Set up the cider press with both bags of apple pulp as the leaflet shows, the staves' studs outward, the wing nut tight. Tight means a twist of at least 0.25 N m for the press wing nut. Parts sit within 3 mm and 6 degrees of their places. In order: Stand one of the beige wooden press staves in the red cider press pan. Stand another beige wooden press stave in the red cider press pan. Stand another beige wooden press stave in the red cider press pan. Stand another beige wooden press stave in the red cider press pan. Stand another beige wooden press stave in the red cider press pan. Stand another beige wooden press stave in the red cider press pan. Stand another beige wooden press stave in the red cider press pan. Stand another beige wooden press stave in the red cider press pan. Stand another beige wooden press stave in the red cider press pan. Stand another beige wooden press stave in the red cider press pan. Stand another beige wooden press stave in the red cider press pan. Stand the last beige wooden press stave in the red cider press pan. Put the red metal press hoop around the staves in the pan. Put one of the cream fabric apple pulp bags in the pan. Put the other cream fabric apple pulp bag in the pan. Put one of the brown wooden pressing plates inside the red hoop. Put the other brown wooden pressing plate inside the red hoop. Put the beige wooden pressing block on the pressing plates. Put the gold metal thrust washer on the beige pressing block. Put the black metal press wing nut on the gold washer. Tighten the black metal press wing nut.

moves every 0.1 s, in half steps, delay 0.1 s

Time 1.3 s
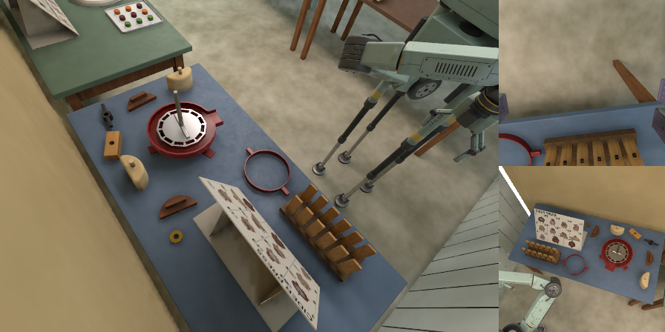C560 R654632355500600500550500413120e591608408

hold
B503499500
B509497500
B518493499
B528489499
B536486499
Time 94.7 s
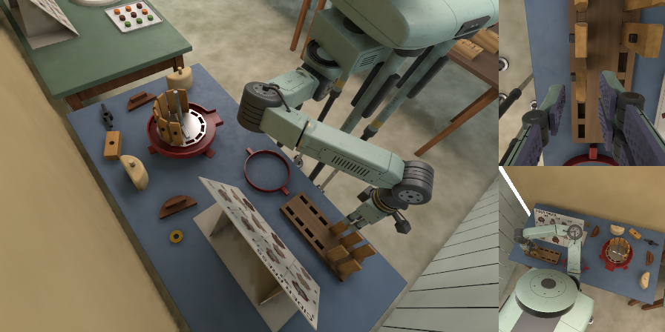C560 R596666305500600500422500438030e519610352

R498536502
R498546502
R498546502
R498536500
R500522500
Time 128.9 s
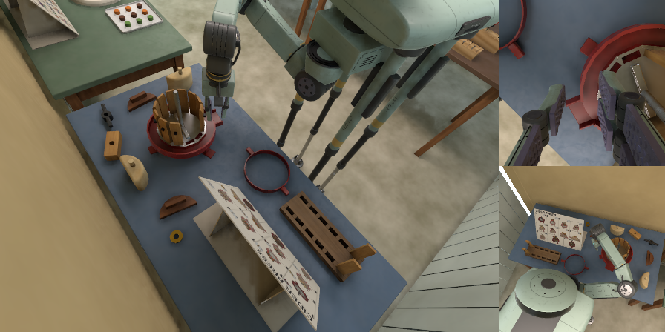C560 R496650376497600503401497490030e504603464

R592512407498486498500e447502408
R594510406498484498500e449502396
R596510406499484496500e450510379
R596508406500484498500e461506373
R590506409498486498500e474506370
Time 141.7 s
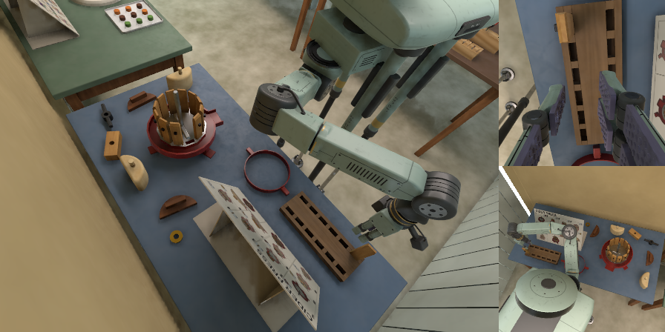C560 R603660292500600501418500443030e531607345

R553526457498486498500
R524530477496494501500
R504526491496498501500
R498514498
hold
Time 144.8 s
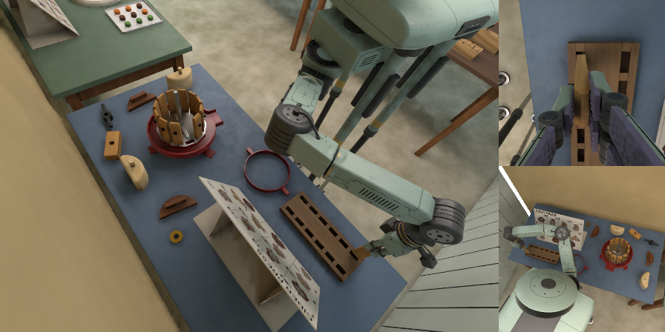C560 R608669288500600500420500440011e533611342

R407466553500530500500
R390476562502536500500e405482576
R388484563502536500500e406512573
R386488563502538502500e410522579
R386488561504538501500e422508589
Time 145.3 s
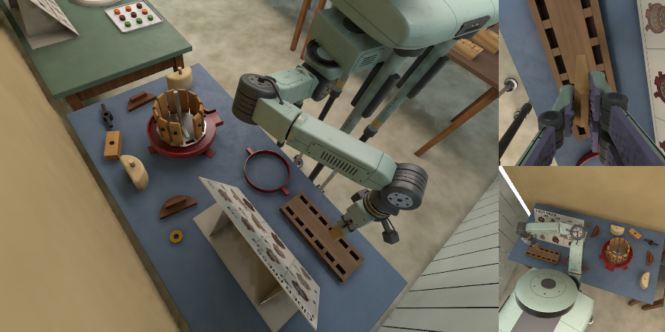C560 R581661303501600499406500466011e508610362

R381486560504538501500e428500600
R385482559502536502500
R386482563502538502500
R388484565502538500500
R388486563500538500500
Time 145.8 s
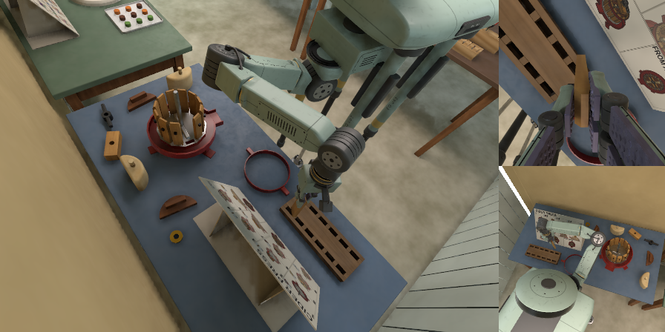C560 R550657320500600500400500502011e492609392

R388486563502538502500
R388484563502538502500
R386484563502538502500e494494613
R384486564500538500500e501494608
R386484563500536500500e505500597
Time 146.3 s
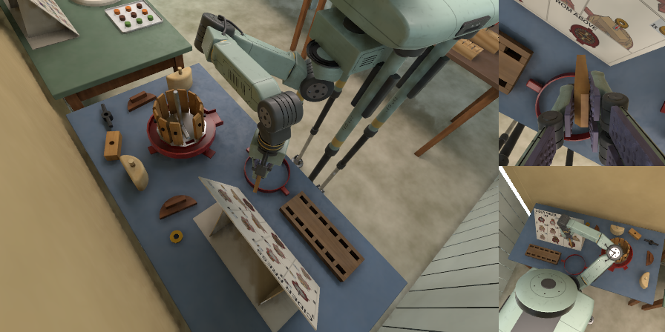C560 R523653335500600500406500533011e488609417

R388482563502536502500e508504584
R389484569502538502500
R394488574500538502500
R397488579500538502500
R397486588502538502500
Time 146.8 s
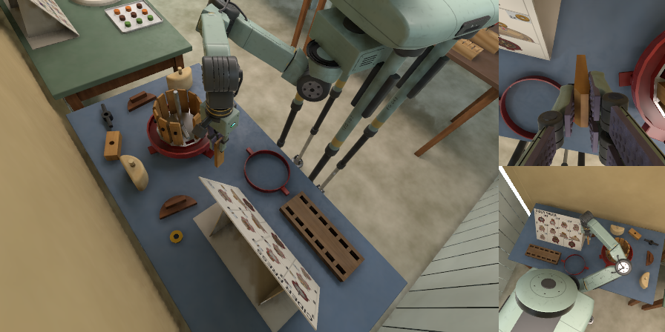C560 R489649356500600500425500567011e492610446

R410488589502536502500
R421496587500534502500
R444524568500528500500
R464548546500518500500e516514538
R480548522502508502500
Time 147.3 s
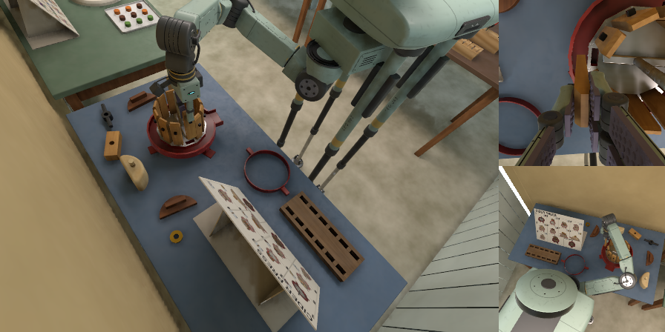C560 R470649377501600500447501585011e497612459

R493536507
R500522500
R500510500
R500504500
hold
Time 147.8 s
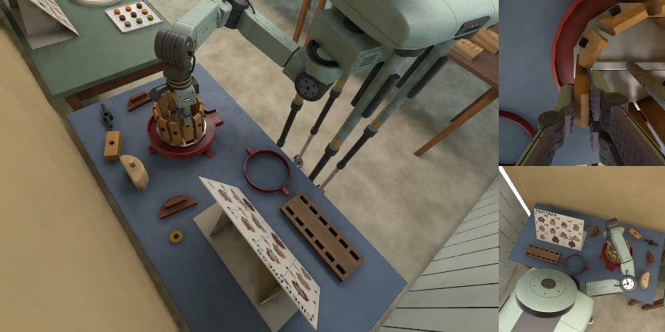C560 R467658380500600501451499587011e498615462

hold
hold
R500502500
R502506500
R502510500
R500512500500502500500
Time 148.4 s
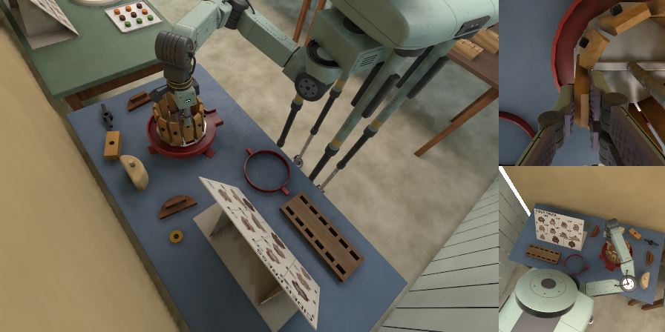C560 R468659380500600501450499587011e498615462

R500512500
R502512500
R502512500
R500510500
R500510502
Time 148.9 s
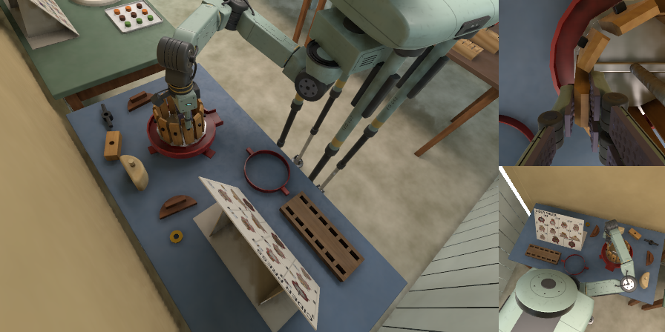C560 R468662380500600501451499587011e498617463

R500516500
R500500500
R500498500
hold
hold
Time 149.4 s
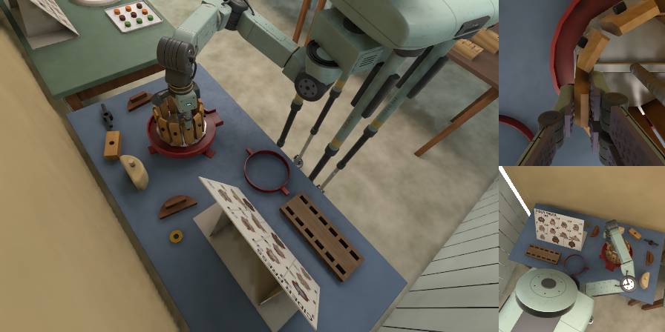C560 R468662380500600501451499587011e498616463

hold
hold
hold
R500496500
R500492500
R500488500
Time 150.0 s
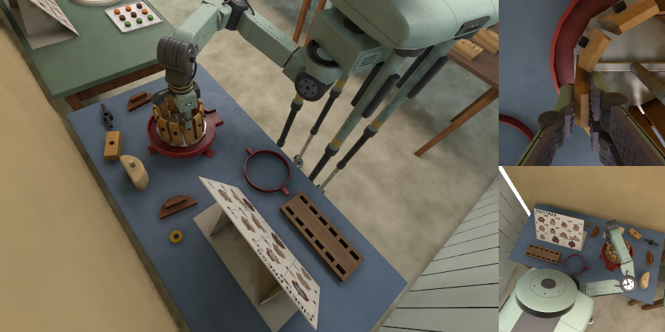C560 R468661380500600501451499587011e498616463

R500490502
hold
hold
hold
R500502500
R498506500
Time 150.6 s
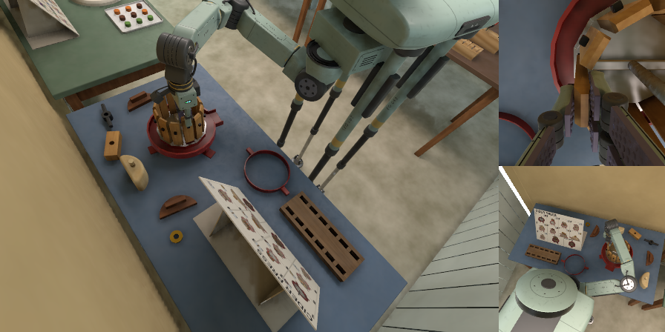C560 R468660380500600501451499587011e498616463

R498510500
R500512500
R500512500502500500500
R500512500
R500512500
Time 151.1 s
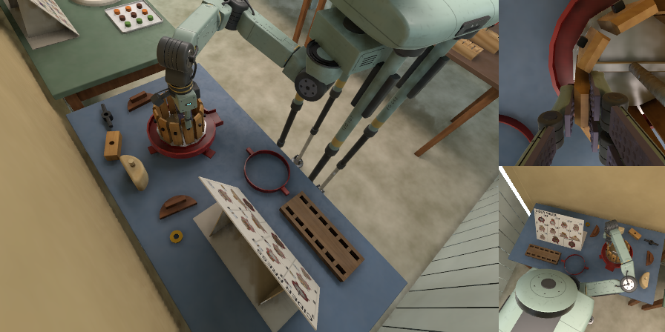C560 R468662380500600502451499587011e498617463

R500510500
R500510500
R502510500
R502510500
R500508500
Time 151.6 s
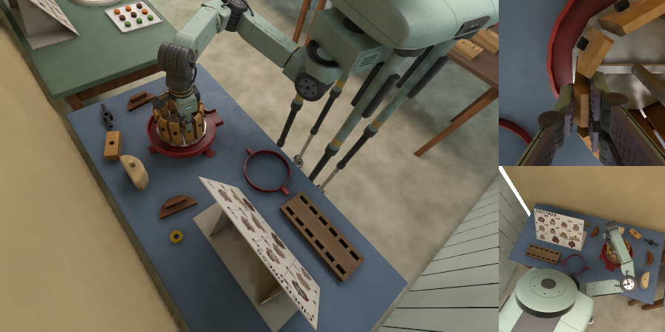C560 R468666380500600502451499587011e498618463

hold
hold
R500500500500498500514
hold
R500500500500500500500
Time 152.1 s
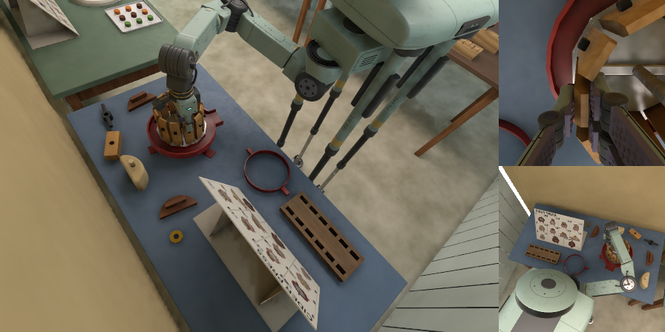C560 R468666380500600502450499587015e498618463

hold
hold
hold
R500496500
R500478500
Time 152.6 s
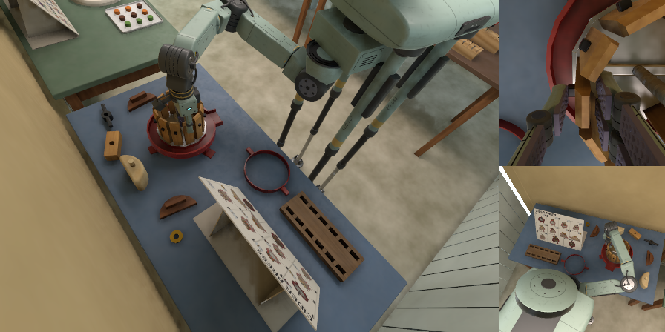C560 R468666380500600502451499587025e498618463

R500454498
R500428498498500500500
R500410500
R500410498
R499426496
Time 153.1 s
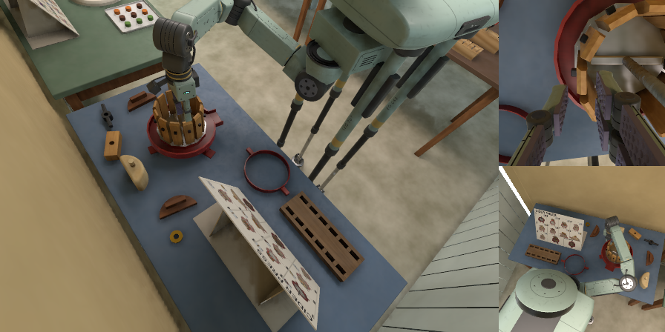C560 R468646380500600500451500587025e499609461

R498448498500500500500
R498464500
R500484500
hold
hold
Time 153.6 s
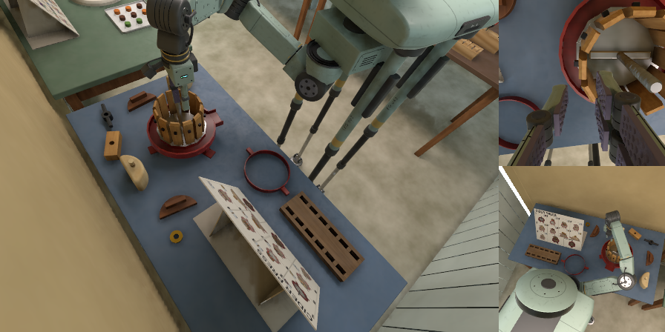C560 R468638379500600500451500587025e500605459

hold
B499497500
B498491500
B496484500
B495478500
B493472500
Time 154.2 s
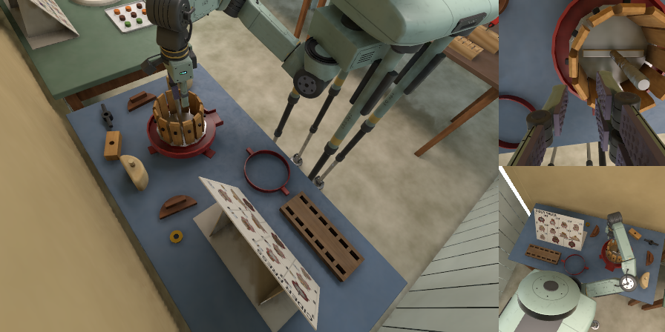C560 R466638385500600501451499587025e499605465

B492468500
B491464500
B491462500
B490460500
B490460500
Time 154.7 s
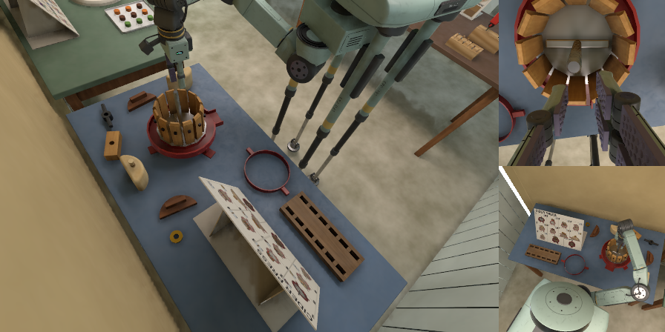C560 R461638405500600500451500587025e493605485

B490460500
B491462501
B492465501
B492468500
B493473500
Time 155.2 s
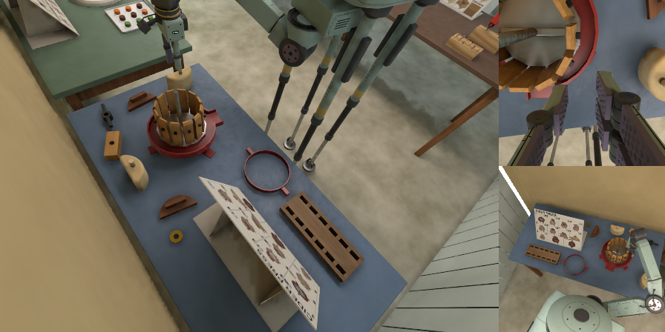C560 R455638425500600500451500587025e488605504

B495478500
B497485500
B498491500
hold
hold
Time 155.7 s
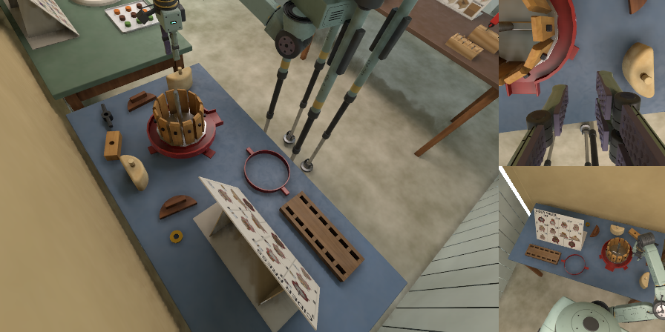C560 R453638433500600500451500587025e486605512

hold
hold
hold
R509486494500488500500
R519480484500470500500
R539492472498446500500
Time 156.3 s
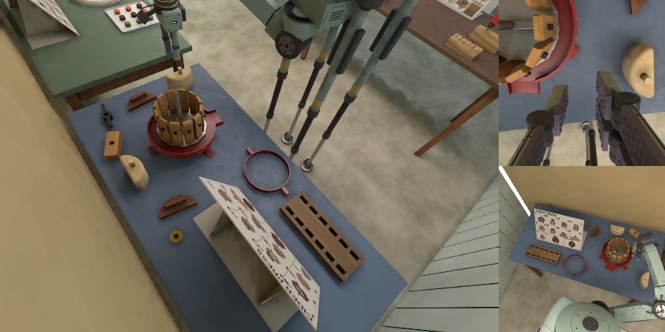C560 R454637432500600500448500585025e486605511

R556512462498428498500
R565526459500416498500e487510484
R568534454500408498537e486510480
R570538454498408498500e477526476
R568540454496408499500e483516477
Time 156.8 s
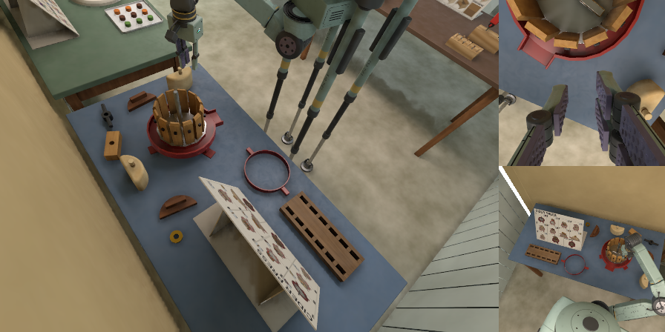C560 R471641420501600500403501524026e481609505

R566538454496408499500e484512473
R569536456498408500500
R568538454496408501500e480516459
R566536454496408499500e483508456
R567534456496412499500
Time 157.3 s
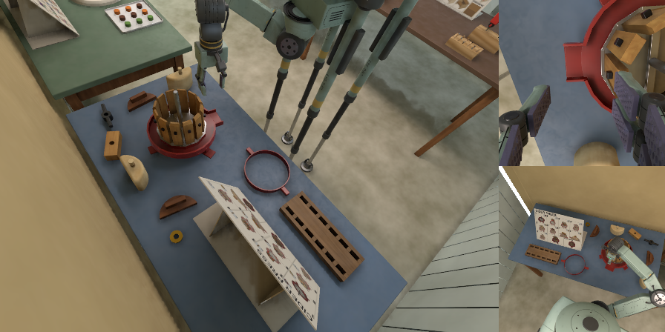C560 R490652408501600498420500441062e476613495

R569536456496410501500
R568538454496408501500
R568536454494410501500
R568540454494410501500
R567546456495410503500
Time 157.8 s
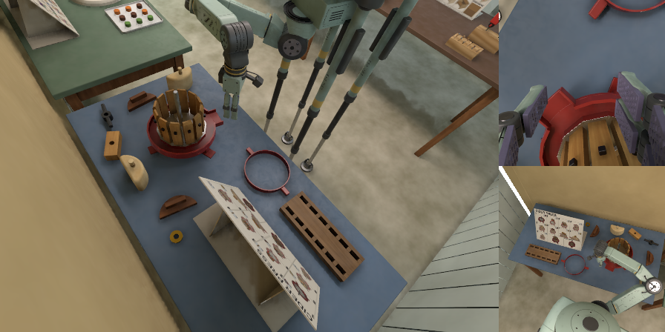C560 R509662395503600496493496400062e470624475

R567562456495412503500
R561578457495420503500
R545586469496442501500
R525582483498466500500
R509562494498486500500
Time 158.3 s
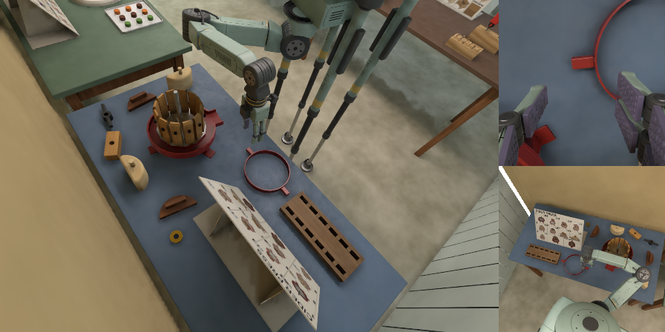C560 R524682385504600495559494419062e469637460

R504540499
R502520500
R500508500
hold
hold
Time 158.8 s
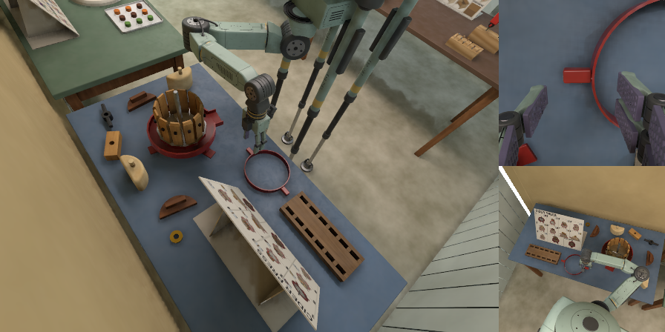C560 R525690385504600495562493421062e468640460

R500500500
hold
R500504500
R502518500
R502532500
R502544498498498500500
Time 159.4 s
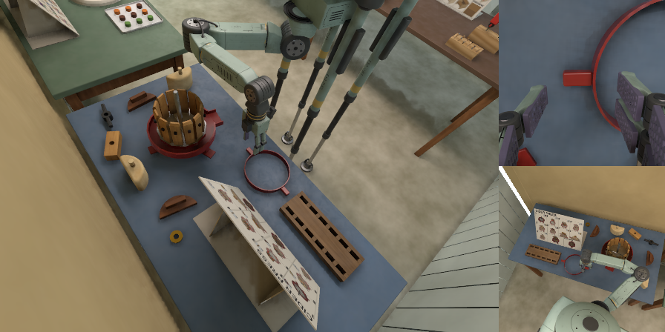C560 R525694385504600495561493421062e468642460

R500548498
R500538500
R500524500
R500512500
R500506502500500498460
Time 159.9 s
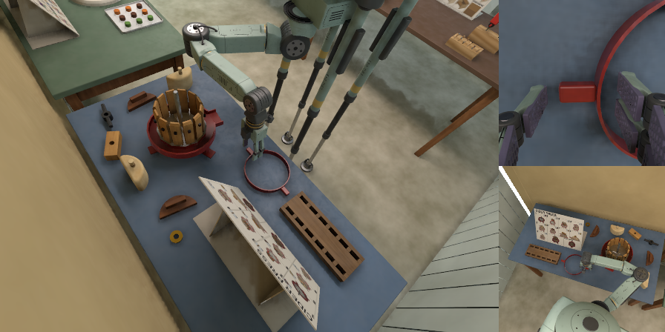C560 R525702384504600494562493422062e469646460

R500502500500500498460
R500500500500500500460
R500500500500500500460
R500500500500500500460
R500500500500500500460
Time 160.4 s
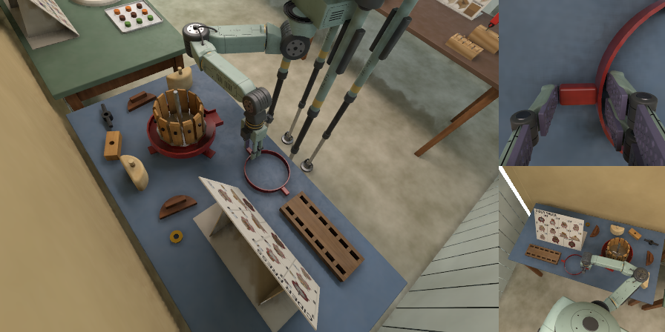C560 R525703384505600494562492422040e468646461

R500500500500500500490
R500500500500500500490
R500496500500500500490
R500474500
R500442500
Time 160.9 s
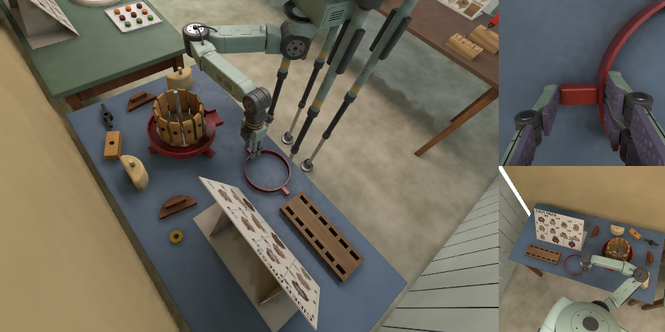C560 R525701384504600495562493422039e468645460

R502408502e500462498
R502382502e501452496
R496370503
R489368506
R472374512500502498500e509410533
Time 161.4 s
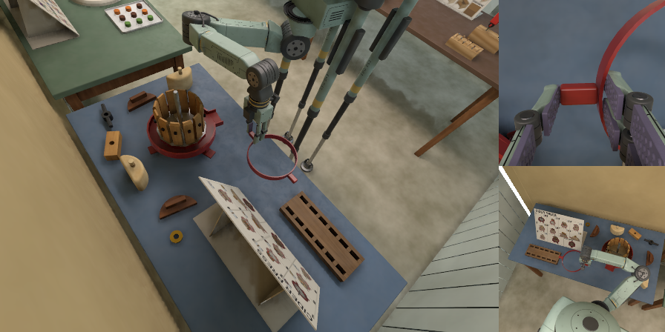C560 R524670385504600495562493422039e469630459

R451382518500504498500e514396560
R430398530498506500500e515420578
R414410541498508500500e512456581
R399430546498508500500e512476581
R391448546500506500500e516474582
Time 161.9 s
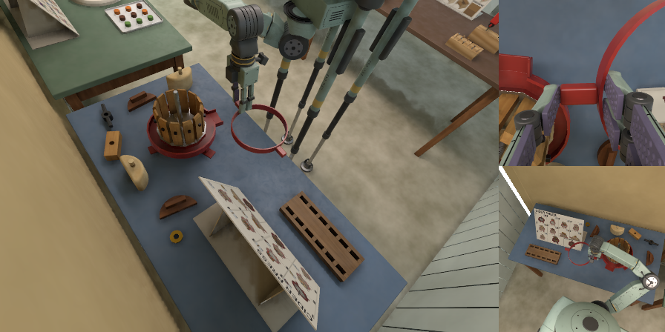C560 R504644394504600494559493419039e473612479

R387460545500506500500e514488571
R385466545498508500500e519484564
R381466548498508500500e522476559
R381464550498508500500e517484544
R381470550498508502500e508502529
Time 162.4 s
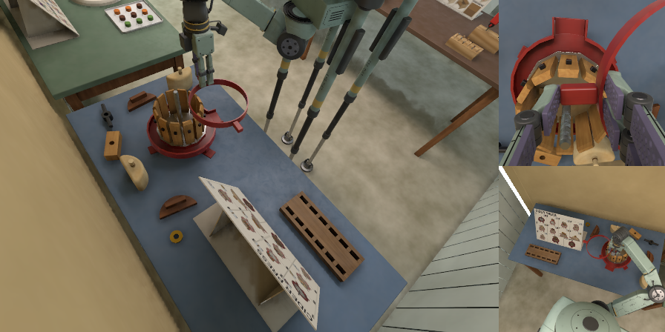C560 R473634407504600494554493416039e478607494

R383486550500508502500e504506522
R393520546500508500500e509498527
R410552540498506500500e506510531
R440574526e498532529
R466582513498502500500
